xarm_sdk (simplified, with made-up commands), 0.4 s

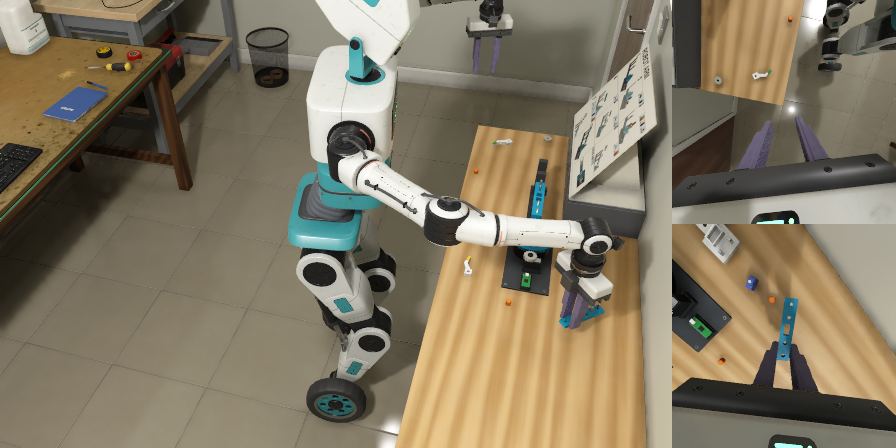R 580 -447 909, 1 0 -100, 49 -87 0, 21. L 401 419 1064, 0 0 -100, -98 -17 0, 44. Base. Camera 218 -1494 2110, -12 74 -67, 99 13 -4
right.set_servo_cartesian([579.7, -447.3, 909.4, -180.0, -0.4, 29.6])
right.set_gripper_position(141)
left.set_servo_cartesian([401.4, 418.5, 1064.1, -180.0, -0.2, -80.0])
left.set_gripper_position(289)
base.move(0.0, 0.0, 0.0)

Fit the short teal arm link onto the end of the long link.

right.set_servo_cartesian([576.1, -363.0, 942.1, -179.9, -0.1, 41.0])
right.set_gripper_position(0)
left.set_servo_cartesian([401.4, 418.6, 1063.9, -180.0, -0.2, -80.0])
base.move(-0.1, 0.0, 0.0)
